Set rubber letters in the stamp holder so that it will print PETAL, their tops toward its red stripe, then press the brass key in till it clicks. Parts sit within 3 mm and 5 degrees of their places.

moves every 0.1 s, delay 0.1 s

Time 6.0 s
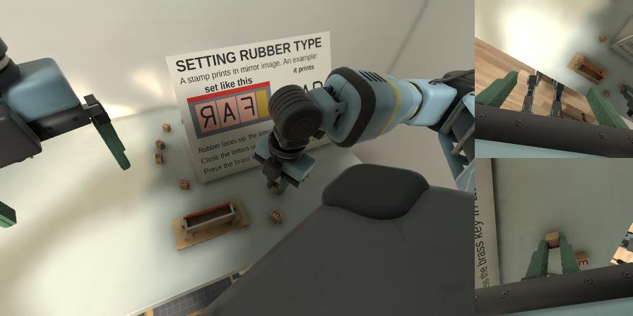C548 R524604323500600500573500432019e600552332 L451553282500600500578500563110e396521228 E461548

R488481494500472500500 L473514443e469489440
R483485492500464500500 L471515444e472505442
R480489491500459500500 L467515447e474515440
R479491490500457500500 L461515451e479519437
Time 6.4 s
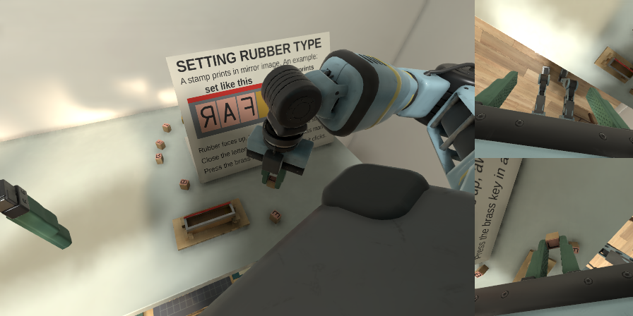C548 R518596320499600500596501471019e591552336 L439559258500600501578500563110e383521202 E461548

R478494490500457499500 L455514457e484520433
R477496489500457499500 L450515461
R477497489500457500500 L446515465
R477497489500457501500 L445514468
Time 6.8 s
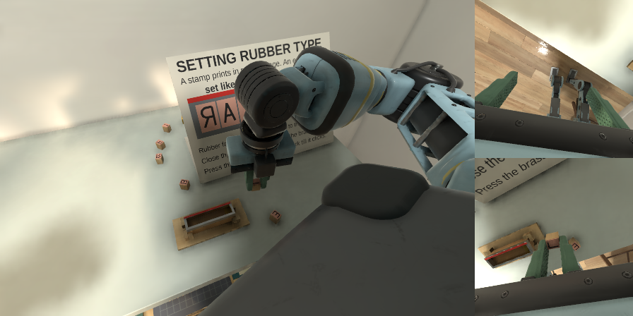C548 R508594315500600500594500534019e578554340 L419566240500600500578499563110e379530173 E461548

R477497490500456500500e470500506 L447513471
R477497490500457500500e470498505 L452512474
R477497489500457500500e469500503 L463509480
R477498489500457500500e472491503 L475506487
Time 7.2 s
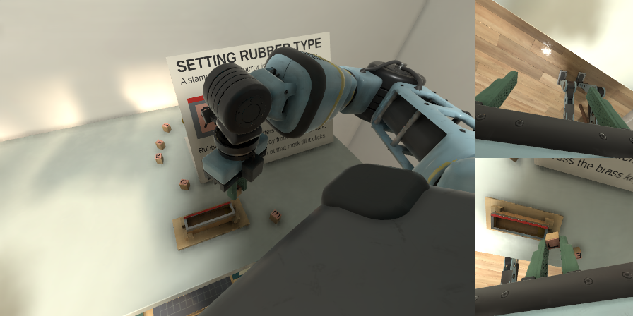C548 R498592311500600500554500584019e565554342 L398571228501600500578499563110e383536153 E461548

R476499490500456500500e473488503 L488503494
R476500491500457501500e472494500 L496501498
R477503490500461501500e474501499
R480506490500468500500
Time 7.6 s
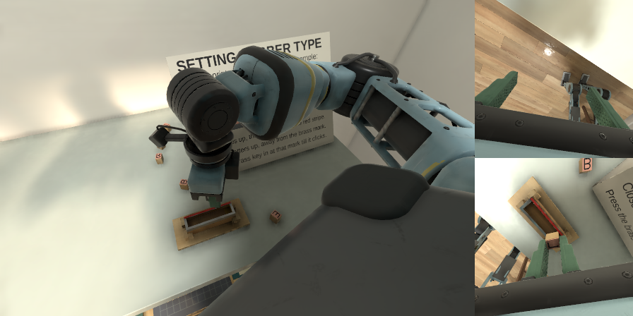C548 R488592306500600500492500600019e553551343 L393573225500600500578500563110e383537151 E461548

R486512493500479500500
R492516496500488500500
R496514499
R499509499
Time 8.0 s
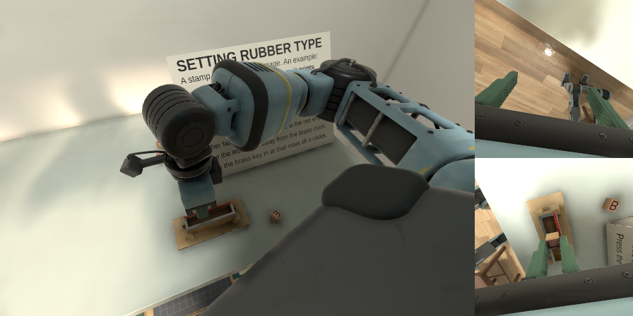C548 R483596303500600500466500594019e548553342 L393572225500600500578500563110e383537151 E461548

hold
R500501500
hold
hold
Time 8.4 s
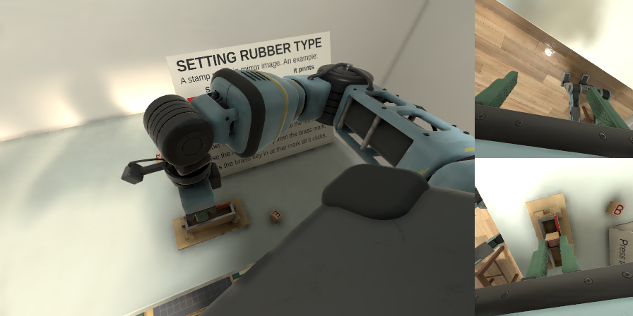C548 R482599303500600500465500594019e548555342 L393572225500600500578500563110e383537151 E461548

R500501499500499500500
R500502498
R500504498
R499506498
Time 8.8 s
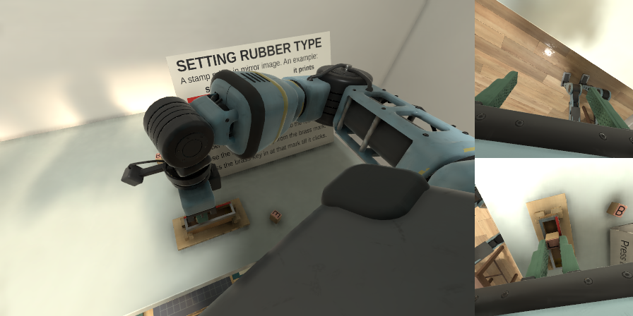C548 R482600303500600500464500593019e548555342 L393572225500600500578500563110e383537151 E461548

R498507498
R497506498
R493503497
R490501496
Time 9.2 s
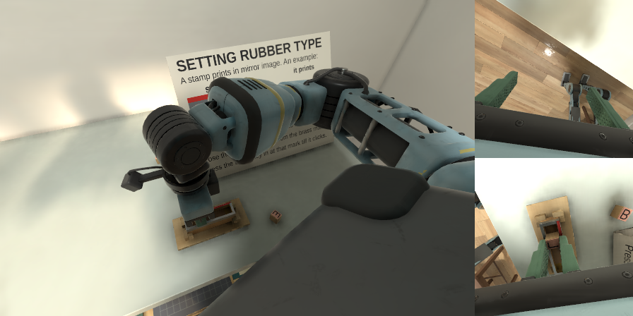C548 R480602302500600500464500593019e546557341 L393572225500600500578500563110e383537151 E461548

R491500497
R494500498
R498500499500500501500
hold
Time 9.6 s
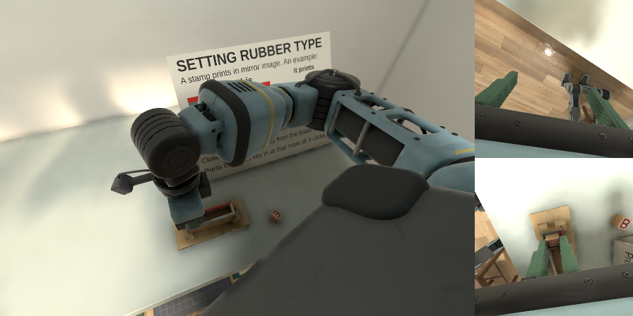C548 R478602301500600500464500593019e543557340 L393572225500600500578500563110e383537151 E461548

hold
hold
R500500500500500500515
R500500500500500500510
hold
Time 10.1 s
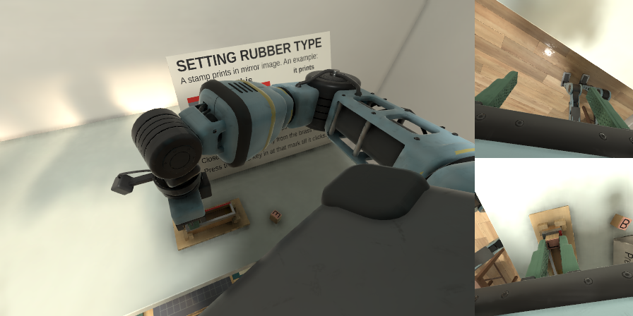C548 R478602301500600500464500593026e544557340 L393572225500600500578500563110e383537151 E461548

hold
hold
hold
R501486501500500500509
R506472503
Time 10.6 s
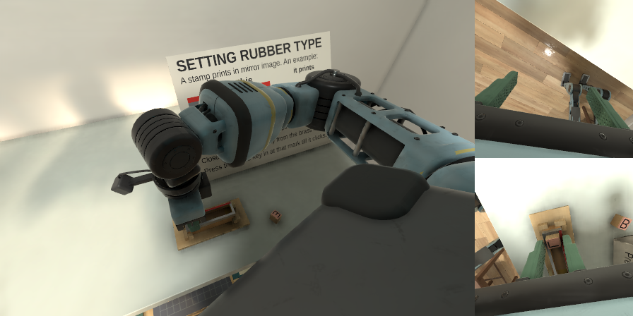C548 R478600301499600500464500593037e544556341 L393572225500600500578500563110e383537151 E461548

R522467508
R539470514
R552477520e559484505
R559484522
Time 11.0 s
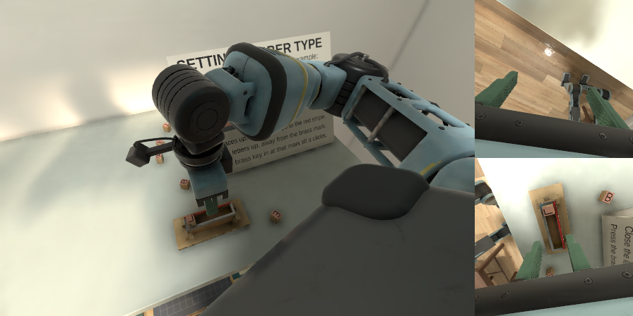C548 R493588307499600500464500593038e559549343 L393573225500600500578500563110e383537151 E461548

R562486523
R563486522
R564485522
R563485522
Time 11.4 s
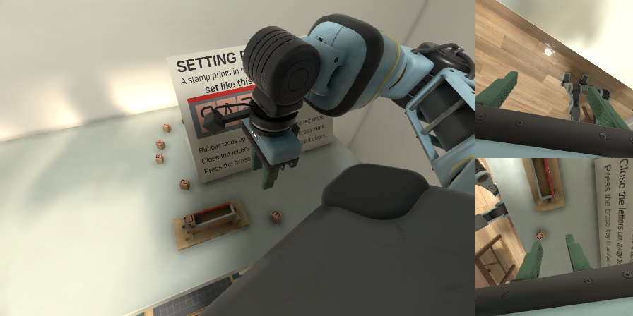C548 R520581316499600500464499593038e593544336 L393573225500600500578500563110e383537151 E461548

R563486522
R563487522
R564487518
R565486513500500499500e550490441
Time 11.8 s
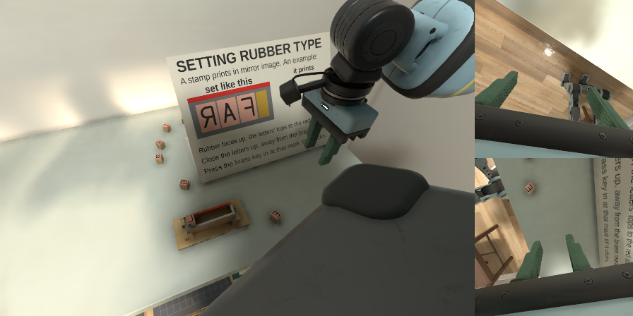C548 R547575325499600500464500593038e622538315 L393573225500600500578500563110e383537151 E461548

R565487504
R564488496
R562488490e529487428
R557487487e520475426
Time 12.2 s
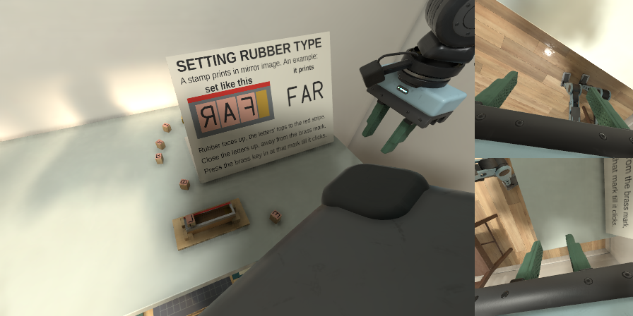C548 R574570325499600500464500593038e638535285 L393572225500600500578500563110e383537151 E461548

R546488488e510473438
R534492491
R521496495
R511498498
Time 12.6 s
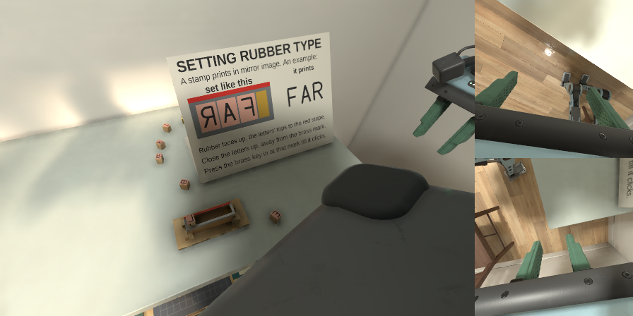C548 R590566321499600500464500593038e641528265 L393573225500600500578500563110e383537151 E461548

R504499500
R501500500
hold
hold
hold
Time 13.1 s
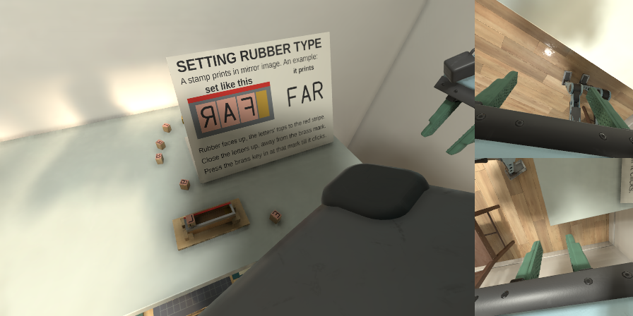C548 R591566320500600500464500593038e641528264 L393573225500600500578500563110e383537151 E461548

B499497502
B497492506
B494487511
B492482515
B491477519
